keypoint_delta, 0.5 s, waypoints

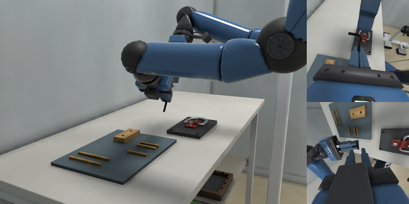R 60 121 894, -25 82 -52, 35 57 74, 23. L 38 176 851, 35 58 74, 90 0 -43, 6. Camera 1159, 0 22 98, 100 0 0

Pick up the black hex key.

R495519490499501500499501500 L500500500495500502505500497
